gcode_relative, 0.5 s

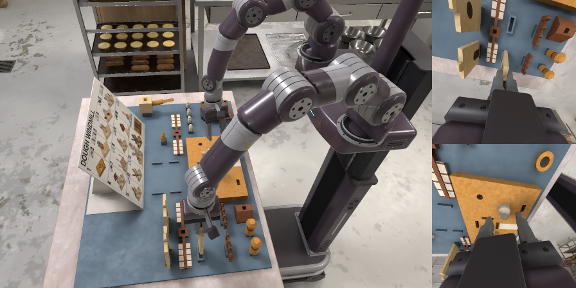R 417 -97 1004, -8 24 -97, -94 -34 -1, 50. L 520 329 1078, 0 0 -100, -100 -3 0, 10. Base. Camera 572 759 1914, -12 -66 -74, -99 13 5

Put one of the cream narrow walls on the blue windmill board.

T1 G91 G1 X0.0 Y0.1 Z0.0
T2 G91 G1 X-0.4 Y6.7 Z-1.0 A0.1 B0.3 C-1.6 S0.0
